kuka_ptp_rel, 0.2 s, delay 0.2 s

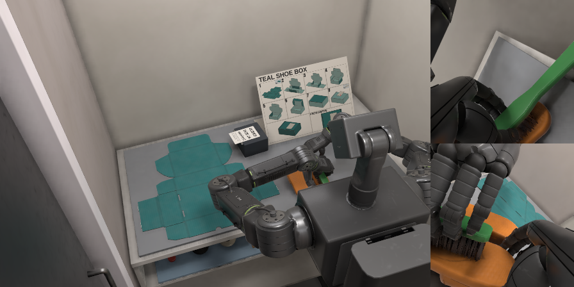R joints 56 40 -59 83 103 -68 -62, 529 -121 66, 0 16 -99, 0 99 16, 51, tips 11 7 105, 17 71 105, 3 70 105, -11 65 102, -23 66 92. L joints 66 18 -84 105 54 -53 -9, 442 -118 75, 34 -5 -94, 5 100 -4, 21, tips 15 -27 104, 16 -60 105, 4 -59 103, -10 -57 102, -23 -55 91. Torso joints 730. Base. Camera -482 440 1203, 73 -13 -67, -26 -96 -9

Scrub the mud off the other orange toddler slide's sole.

R: PTP_REL {A1 -0.02, A2 0.07, A3 0.02, A4 0.14, A5 -0.01, A6 0.03, A7 0.05}
R: GRIP(36.4)
L: PTP_REL {A1 -0.10, A2 -1.29, A3 -0.08, A4 -0.54, A5 -0.74, A6 -0.38, A7 0.78}
L: GRIP(5.9)
